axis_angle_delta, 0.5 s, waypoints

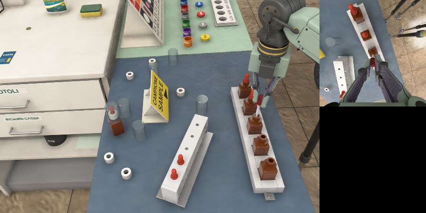R 470 80 162, 0 0 -100, -92 40 0, 10. Base. Camera 697 639 715, 5 -70 -71, -100 1 -8

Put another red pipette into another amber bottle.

position: 0.0 0.0 -2.1; rotation: 0.40 0.91 0.10 0.1; gripper: 0.8
base: 0.0 0.0 0.0
